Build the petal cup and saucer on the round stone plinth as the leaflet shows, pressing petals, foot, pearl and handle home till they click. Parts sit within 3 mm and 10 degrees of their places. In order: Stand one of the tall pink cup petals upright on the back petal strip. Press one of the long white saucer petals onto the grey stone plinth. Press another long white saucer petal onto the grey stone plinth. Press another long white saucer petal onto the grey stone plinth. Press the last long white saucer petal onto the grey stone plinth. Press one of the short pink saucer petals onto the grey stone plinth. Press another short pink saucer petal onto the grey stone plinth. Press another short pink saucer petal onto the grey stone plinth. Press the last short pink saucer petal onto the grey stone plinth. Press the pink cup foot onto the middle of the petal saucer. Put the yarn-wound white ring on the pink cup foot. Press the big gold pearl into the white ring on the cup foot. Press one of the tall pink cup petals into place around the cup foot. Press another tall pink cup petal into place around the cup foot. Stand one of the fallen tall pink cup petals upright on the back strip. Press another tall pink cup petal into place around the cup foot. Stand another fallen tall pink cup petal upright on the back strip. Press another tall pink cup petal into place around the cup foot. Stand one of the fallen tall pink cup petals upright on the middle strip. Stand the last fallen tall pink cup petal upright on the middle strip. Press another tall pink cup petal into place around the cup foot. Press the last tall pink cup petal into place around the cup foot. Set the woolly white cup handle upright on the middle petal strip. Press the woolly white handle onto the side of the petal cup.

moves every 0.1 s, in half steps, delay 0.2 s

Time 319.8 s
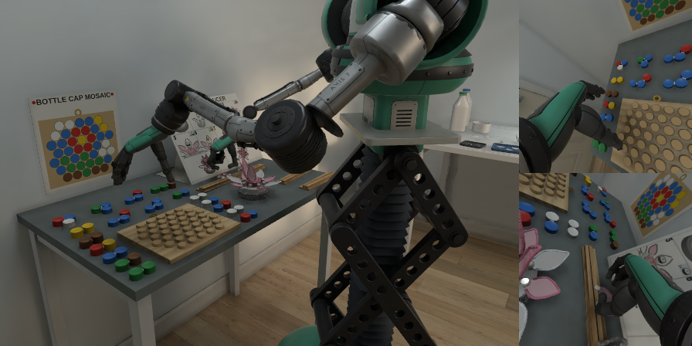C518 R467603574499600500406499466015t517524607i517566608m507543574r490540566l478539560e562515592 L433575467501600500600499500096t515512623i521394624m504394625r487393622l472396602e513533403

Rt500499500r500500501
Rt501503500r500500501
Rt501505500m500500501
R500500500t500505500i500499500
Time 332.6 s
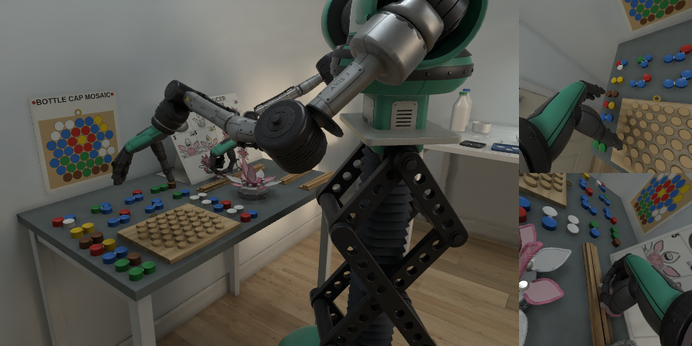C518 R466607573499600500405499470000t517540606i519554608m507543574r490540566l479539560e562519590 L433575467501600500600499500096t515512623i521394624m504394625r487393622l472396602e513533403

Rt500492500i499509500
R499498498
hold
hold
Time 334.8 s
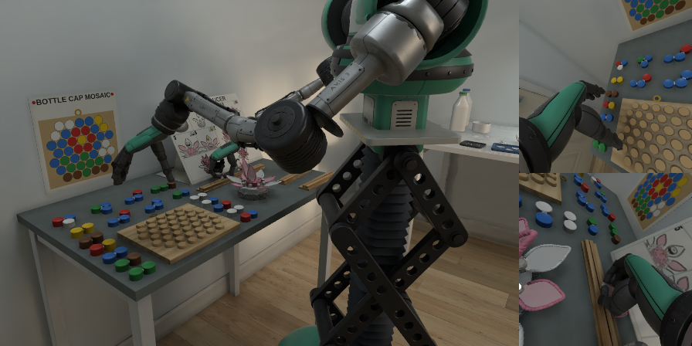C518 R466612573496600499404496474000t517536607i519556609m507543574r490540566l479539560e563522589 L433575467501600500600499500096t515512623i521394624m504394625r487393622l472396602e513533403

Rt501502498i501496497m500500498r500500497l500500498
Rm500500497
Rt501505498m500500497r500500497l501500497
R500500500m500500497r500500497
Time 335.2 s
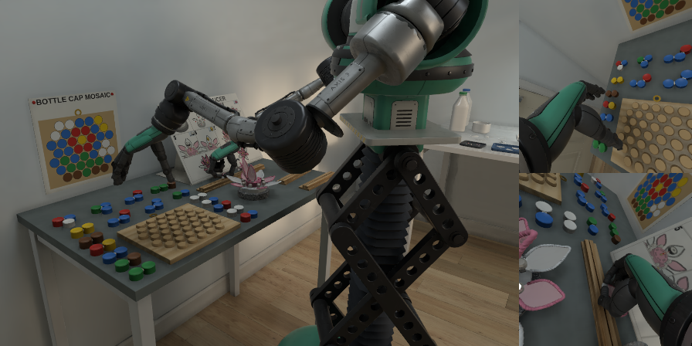C518 R466612573497600499404496474000t518535606i519554608m507543572r490540564l479539558e563522589 L433575467501600500600499500096t515512623i521394624m504394625r487393622l472396602e513533403

Ri500496498m500500497r500500497l501501498
Rt500504498m500500497r500500497l500500498
hold
Rm500500497r500501497l500500498
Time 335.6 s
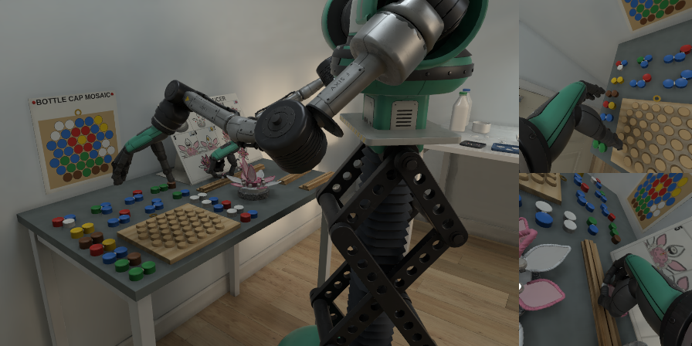C518 R466612573496600499404496474000t517535606i519555608m507543569r490540561l479540556e563522589 L433575467501600500600499500096t515512623i521394624m504394625r487393622l472396602e513533403

hold
hold
R502496499m500501498r499501499l500501498
R502492499
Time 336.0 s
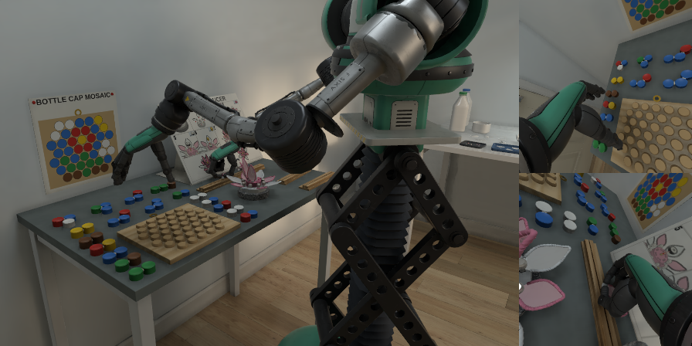C518 R466612573496600499404496474000t517535606i519555608m507543566r490541558l479540554e563522589 L433575467501600500600499500096t515512623i521394624m504394625r487393622l472396602e513533403

R502488499
R502486499
R503482497
R503480497
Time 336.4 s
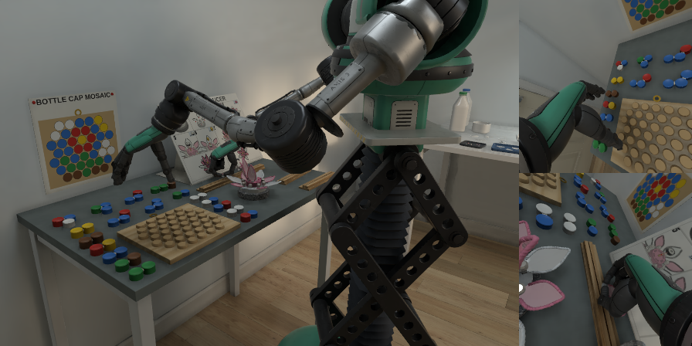C518 R466610573496600499404496474000t517535606i519555608m507544564r490542558l478541552e563521589 L433575467501600500600499500096t515512623i521394624m504394625r487393622l472396602e513533403

R503482497
R502488499
hold
R500498500
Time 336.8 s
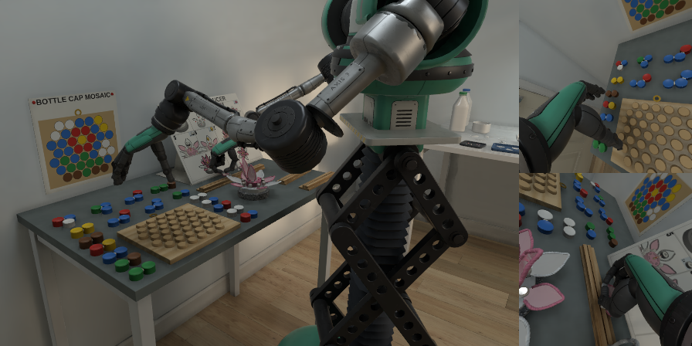C518 R467606573496600499404496474000t517535606i519555608m507544564r490542558l478541552e564518591 L433575467501600500600499500096t515512623i521394624m504394625r487393622l472396602e513533403

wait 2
R500492500
R501484502
R504474505
R508468506500502500500
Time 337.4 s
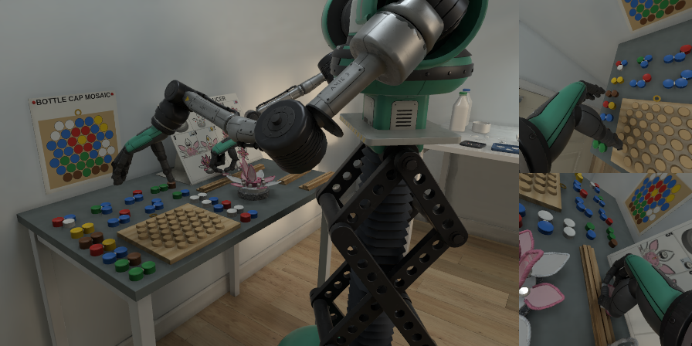C518 R467605573496600499404496474000t517535606i519555608m507544564r490542558l478541552e564517592 L433575467501600500600499500096t515512623i521394624m504394625r487393622l472396602e513533403

R513462513500506500500
R517460517500514500500
R518462516499528498500
R519466513499542498500
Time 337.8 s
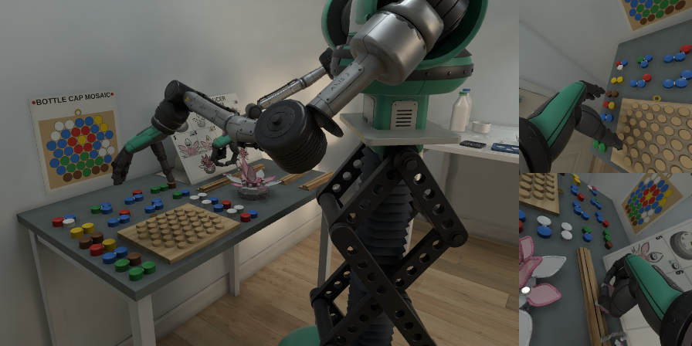C518 R468598575496600500403496477000t517535606i519555608m507544564r490542558l478541552e566509595 L433575467501600500600499500096t515512623i521394624m504394625r487393622l472396602e513533403

R521468519500554500500
R523468525500560500500
R524470529500564500500
R524474529502566499500
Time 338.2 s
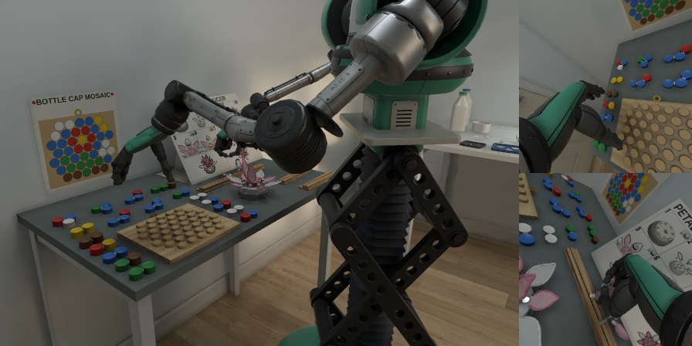C518 R473591579496600500401496513000t517535606i519555608m507544564r490542558l478541552e578515591 L433575467501600500600499500096t515512623i521394624m504394625r487393622l472396602e513533403

R524480529502566499500
R524484529502564499500
R526490528502564499500e507546461
R526492528502564499500e498540466
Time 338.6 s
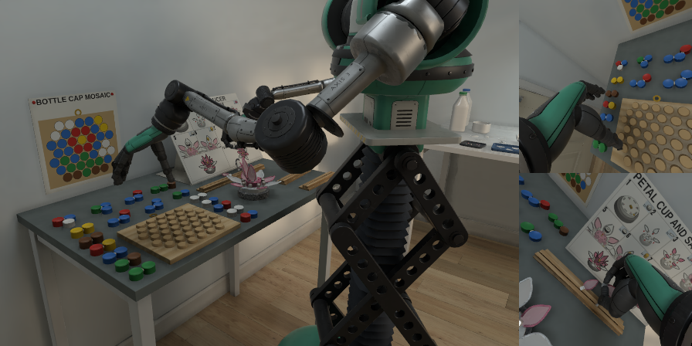C518 R478587585497600502414496551000t517535606i519555608m507544564r490542558l478541552e585527581 L433575467501600500600499500096t515512623i521394624m504394625r487393622l472396602e513533403

R526496528502564499500e490540466
R526502528502564499500e483540467
R526508528502564499500e476540468
R524510526499562498500e472536469
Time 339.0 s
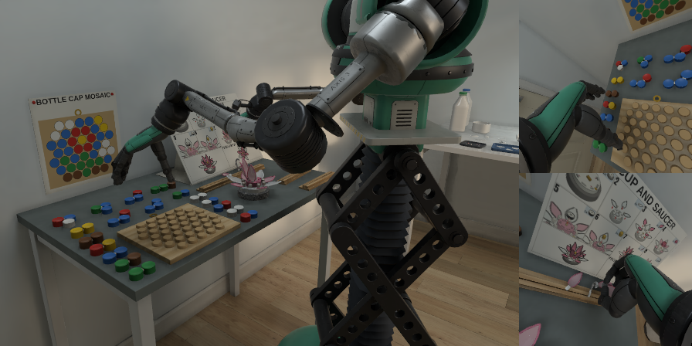C518 R484585592498600503445496583000t517535606i519555608m507544564r490542558l478541552e584535575 L433575467501600500600499500096t515512623i521394624m504394625r487393622l472396602e513533403

R524514526499562498500e466534468
R524518526500564497500e462532469
R524524526502564499500e457532470
R523526525502564499500e456530472
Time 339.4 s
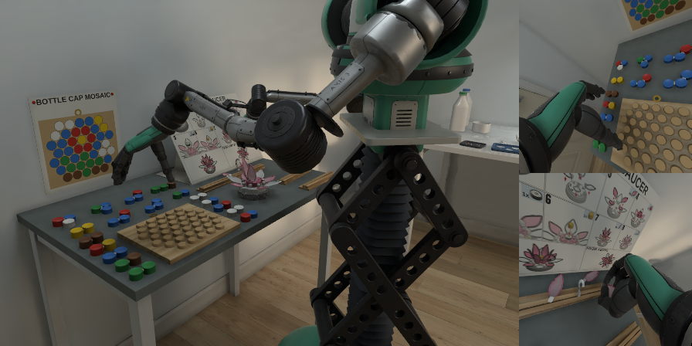C518 R490587597499600504486496599000t517535606i519555608m507544564r490542558l478541552e578541568 L433575467501600500600499500096t515512623i521394624m504394625r487393622l472396602e513533403

R523530525500564500500e453526471
R520532525499562498500
R519534523499558498500
R517536517500550500500
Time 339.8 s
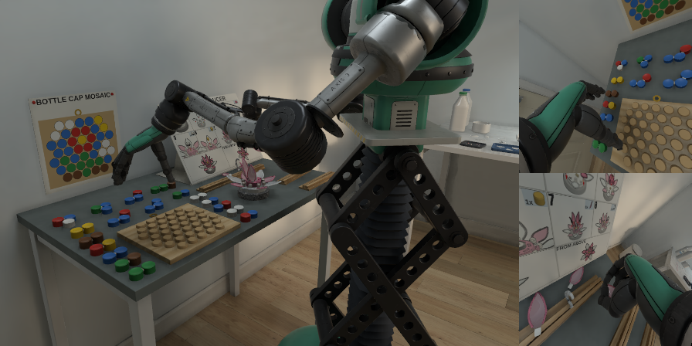C518 R495593603501600504531496595000t517535606i519555608m507544564r490542558l478541552e570547562 L433575467501600500600499500096t515512623i521394624m504394625r487393622l472396602e513533403

R514540514502534499500
R509542511502518499500
R505536506
R503528503500502500500
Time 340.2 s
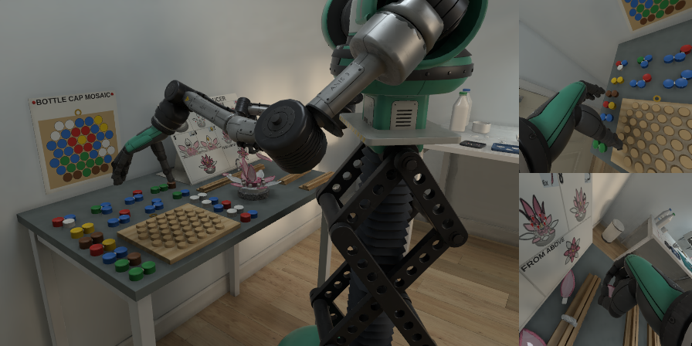C518 R498601606503600503559496581000t517535606i519555608m507544564r490542558l478541552e563549559 L433575467501600500600499500096t515512623i521394624m504394625r487393622l472396602e513533403

R501518502
R500510500
hold
hold
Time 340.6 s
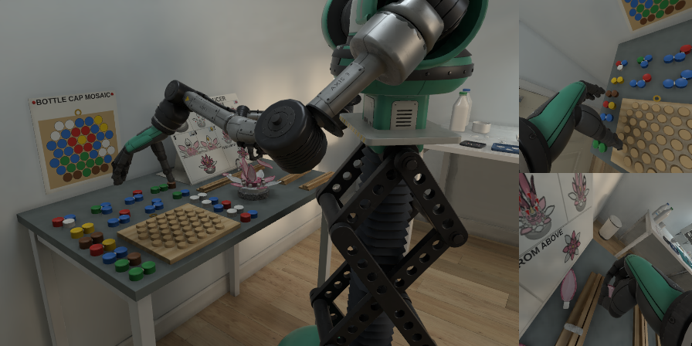C518 R498606607503600503560496580000t517535606i519555608m507544564r490542558l478541552e562549558 L433575467501600500600499500096t515512623i521394624m504394625r487393622l472396602e513533403

hold
R500502500
R502506499
R503510500
R503512500
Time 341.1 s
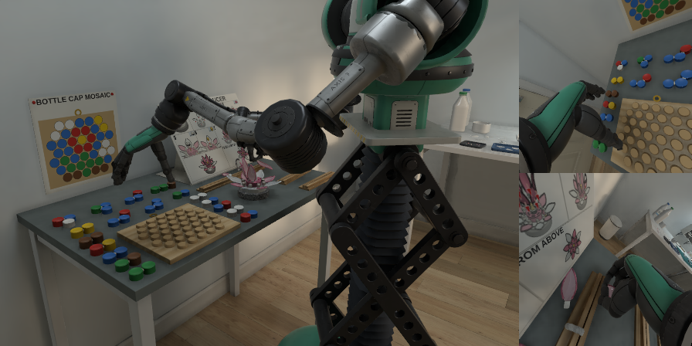C518 R499607607503600503560496580000t517535606i519555608m507544564r490542558l478541552e562549558 L433575467501600500600499500096t515512623i521394624m504394625r487393622l472396602e513533403

R503512500
R503510500
R503510500
R503512500
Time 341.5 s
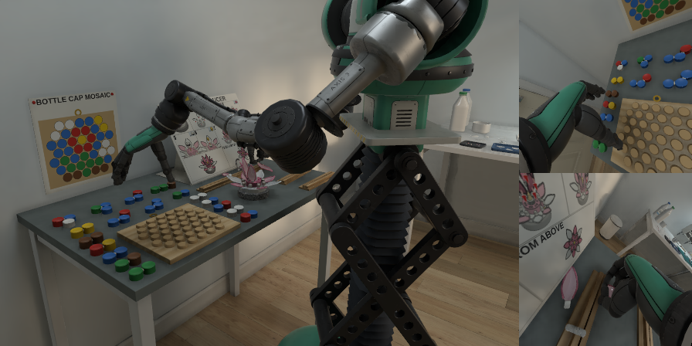C518 R499610607503600503560496580000t517535606i519555608m507544564r490542558l478541552e562550557 L433575467501600500600499500096t515512623i521394624m504394625r487393622l472396602e513533403

R503512500
R502512499
R500512500
R500512500
